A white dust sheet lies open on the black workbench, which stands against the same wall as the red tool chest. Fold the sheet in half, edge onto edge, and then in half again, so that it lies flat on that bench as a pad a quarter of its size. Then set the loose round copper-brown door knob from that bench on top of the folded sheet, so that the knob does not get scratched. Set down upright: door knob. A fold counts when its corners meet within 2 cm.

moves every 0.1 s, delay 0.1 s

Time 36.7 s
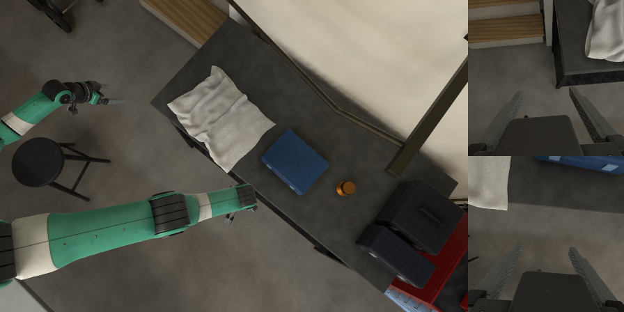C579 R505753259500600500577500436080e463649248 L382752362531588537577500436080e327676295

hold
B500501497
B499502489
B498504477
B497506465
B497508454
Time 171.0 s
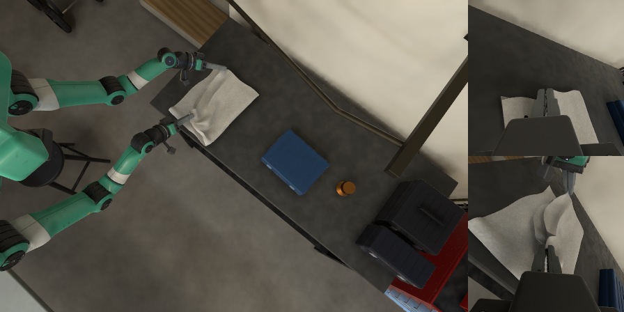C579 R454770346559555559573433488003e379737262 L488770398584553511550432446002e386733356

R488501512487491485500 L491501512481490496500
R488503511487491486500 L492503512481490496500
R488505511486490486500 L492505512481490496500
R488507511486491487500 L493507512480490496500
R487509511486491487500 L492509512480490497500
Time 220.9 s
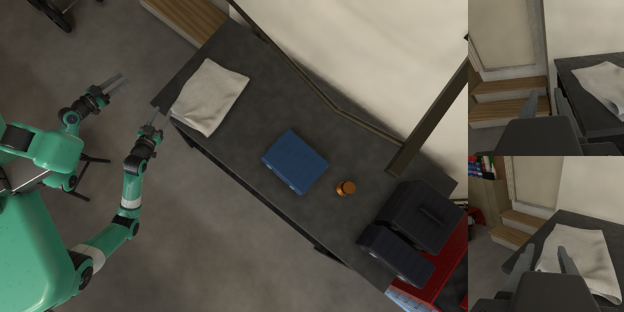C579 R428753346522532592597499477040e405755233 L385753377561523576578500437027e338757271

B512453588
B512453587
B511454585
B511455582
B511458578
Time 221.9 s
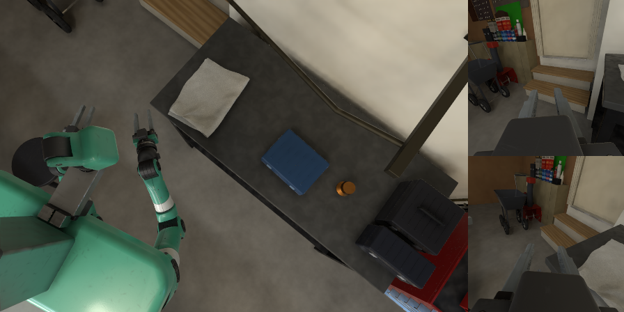C579 R408753341471533590595500531040e445755233 L355753346513523597599500487027e369757231

B504482534
B501488525
B499493515
hold
hold
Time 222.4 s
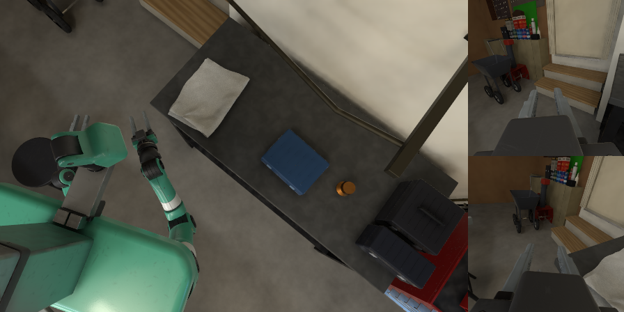C579 R404753339462532587592500540040e451755234 L351753339503523597600500497027e374757226

hold
hold
hold
R524498503501505500507
R547495506502510500514
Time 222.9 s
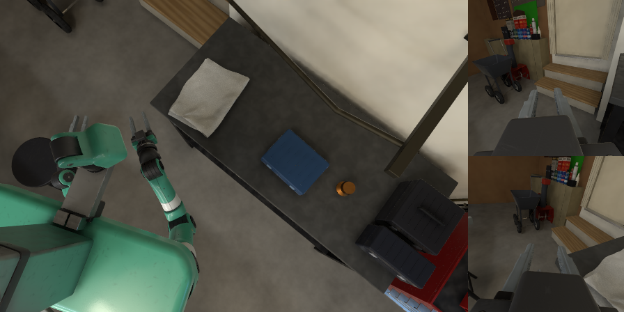C579 R404753339462532587592500540040e451756234 L351753339503523597600500497027e374757226

R569493507502514500500
R577492507503516501520
R580492505503517501500
R580493503503517501528
R581493500503517500500
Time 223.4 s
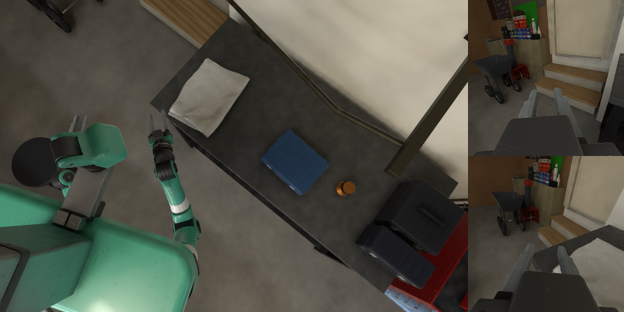C579 R429750342478529593597500523051e457757230 L351753339503523597600500496027e374757227

R581493498503518500517
R581493494503518500500
R581494491503518500505
R581494488503519500500
R581494485503519500500
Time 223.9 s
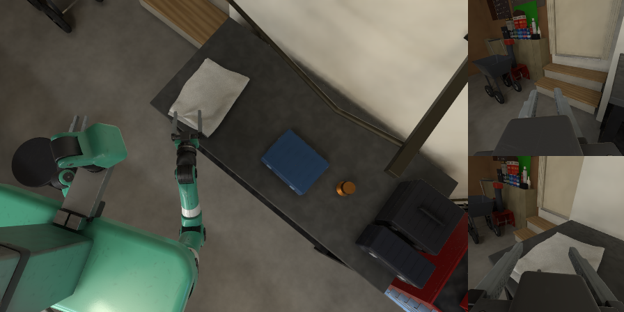C579 R460748340499526597600499501080e461758225 L351753339503523597600500496027e374757227

R580494482502520500500
R580495480502520500500
R579495478501520500500
R579496476501519500500
R578496474501519500500
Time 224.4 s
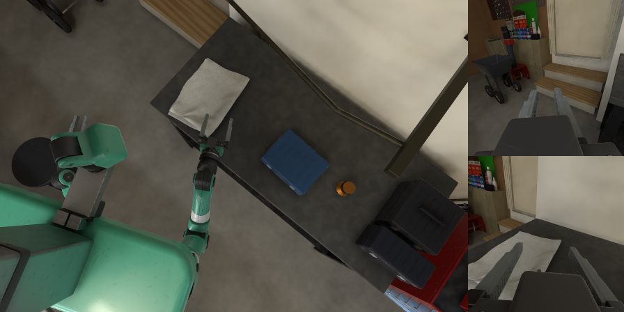C579 R487746334521523595598500479080e463759223 L351753339503523597600500496027e374757227

R577497472501519500500
R576497469500520499500
R575497466500520499500
R574498463500520499500
R572498459501520500500
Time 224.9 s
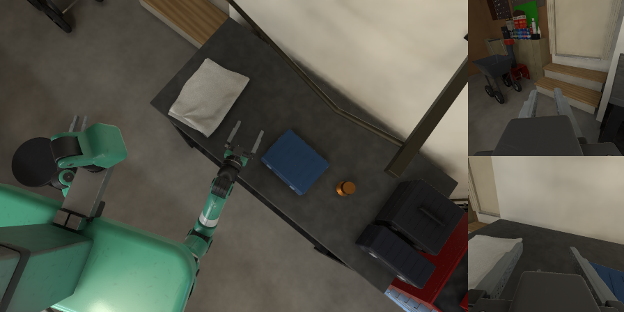C579 R519744322545522586589500454080e466759221 L351753339503523597600500496027e374757227

R570500455500520500500
R568501452499519501500
R566502451499519501500
R565503450499518502500
R564505449499518502500
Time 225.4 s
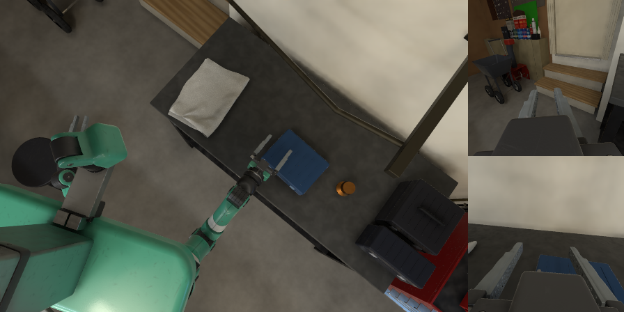C579 R545744305564523573575500434080e469759221 L351753339503523597600500496027e374757227

R564506448498518502500
R563509448498519502500
R563509448498519502500
R562511448498518502500
R561513448497515502500
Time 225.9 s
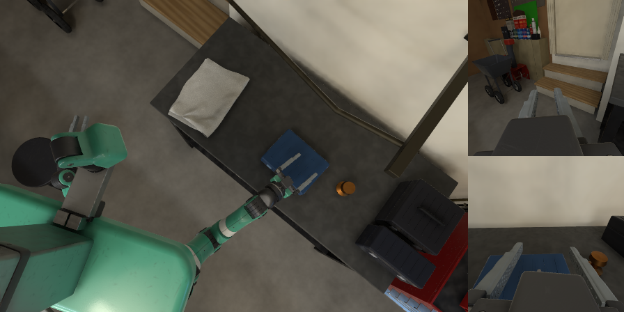C579 R569747286579526556558501418080e476757221 L351753339503523597600500496027e374757227

R559519450496509504500
R556526452495502506500
R552533454495497508500
R547536457495494508500
R533528469
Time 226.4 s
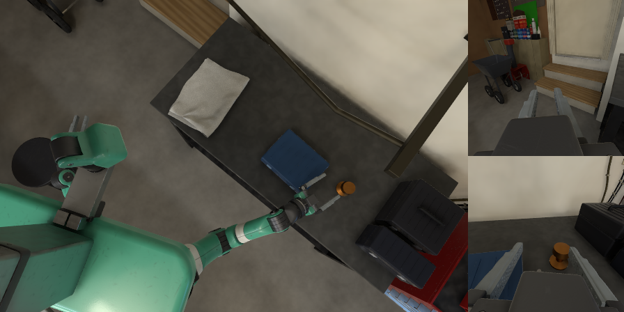C579 R591756268580534549552500415080e488754220 L351753339504523597600500496027e374757227

R519517481498497504500
hold
hold
hold
R501500500
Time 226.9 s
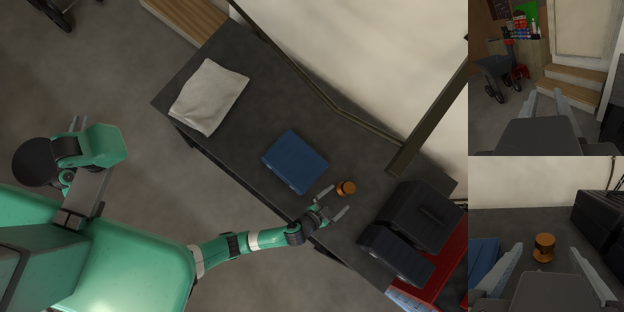C579 R597762261577539551555500417080e492752218 L351753339503523597600500497027e374757226

hold
R502501502
R512508508497500504500
R523516516494500508500
R532524522492500512500
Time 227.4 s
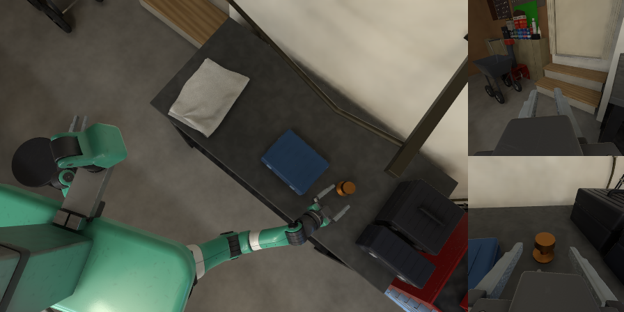C579 R599763262576541550555500416080e493752218 L351753339503523597600500497027e374757226

R535529524492501513500
R532530522492501512500
R527529519493501510500
R522526515
R518522512
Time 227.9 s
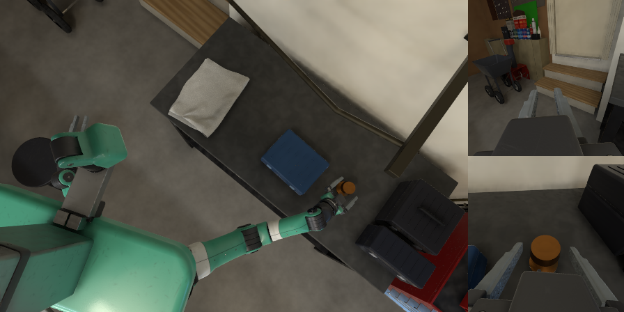C579 R612773271569556545554500416080e509741225 L351753339503523597600500496027e374757227

R512515508
hold
hold
R500502500500500500460
R500501500500500500460
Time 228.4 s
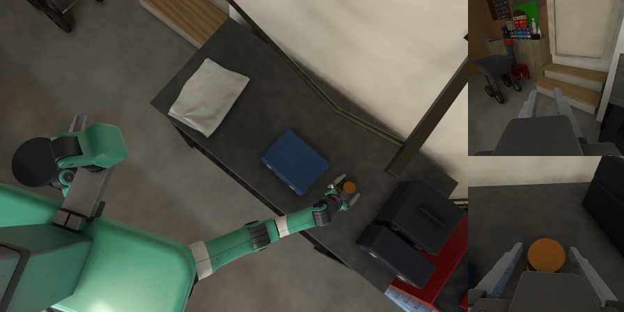C579 R615778273568558544554500416080e515734228 L351753339503523597600500497027e374757226

R500500500500500500460
R500500500500500500460
R500500500500500500460
R500500500500500500490
R500500500500500500490
R500500500500500500490
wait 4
R499483501501500499500
R498466502502500497500
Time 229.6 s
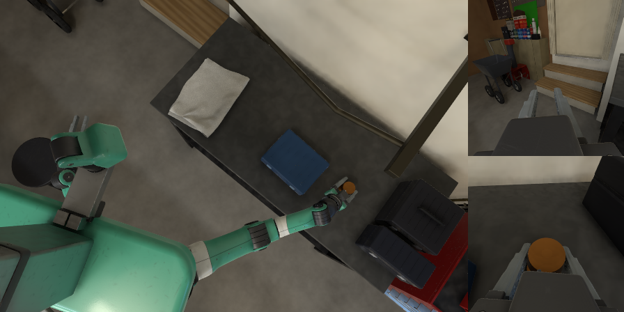C579 R615778273568558544554500416053e515734228 L351753339503523597600500497027e374757226

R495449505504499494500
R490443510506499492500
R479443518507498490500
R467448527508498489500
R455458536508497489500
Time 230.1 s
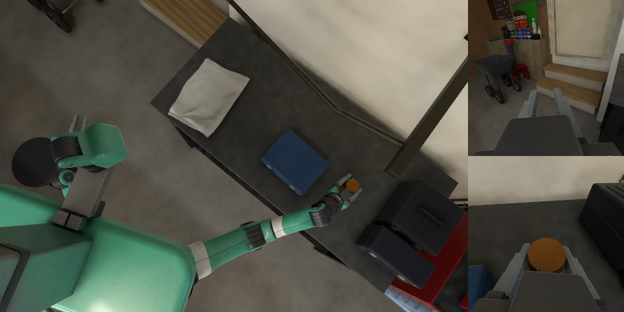C579 R611760277572550548555500417053e509740228 L351753339503523597600500497027e374757226

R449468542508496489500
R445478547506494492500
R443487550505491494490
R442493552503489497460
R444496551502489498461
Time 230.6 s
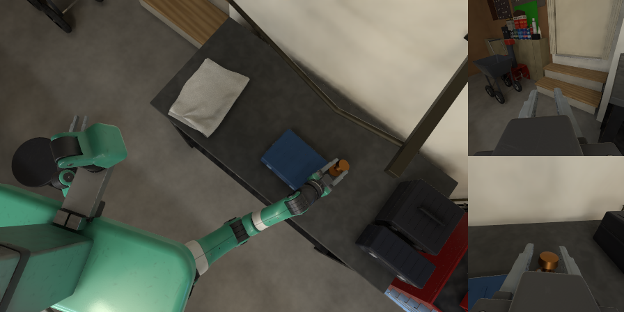C579 R592749293574537556560500420032e495748231 L351753339503522597600500497027e374757226

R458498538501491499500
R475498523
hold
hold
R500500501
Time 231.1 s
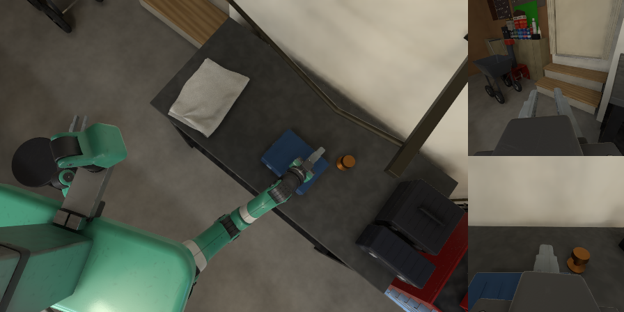C579 R579748304569535563567500426000e491750233 L351753339503523597600500497027e374757226

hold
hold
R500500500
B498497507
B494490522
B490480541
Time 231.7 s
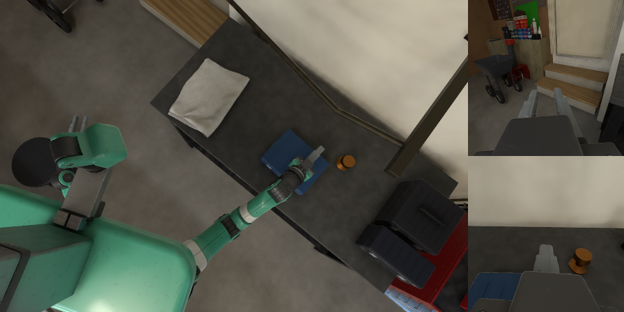C579 R579748306568535564568500427000e491750233 L350753338502522597600500498027e374757226

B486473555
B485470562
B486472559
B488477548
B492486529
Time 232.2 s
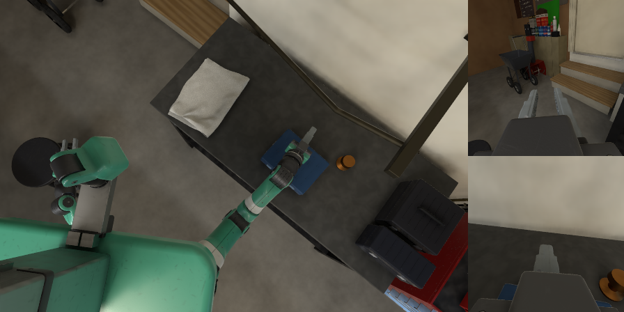C579 R571748327554535577582500442000e500750239 L341753311483523596598500518027e388757207

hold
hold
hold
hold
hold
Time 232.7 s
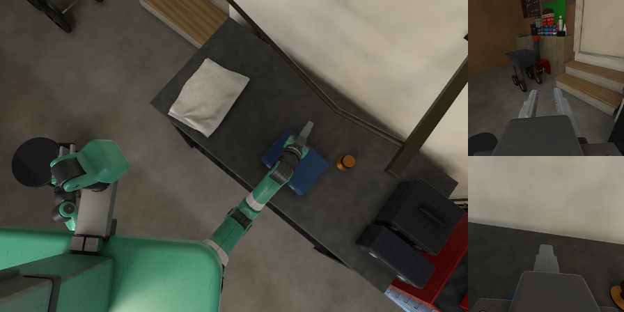C579 R570748329552535578583500444000e501750239 L340753309481522596598500520027e389757205

hold
hold
R514500486501501499517
R527500471502501499535
R539500458503502498500
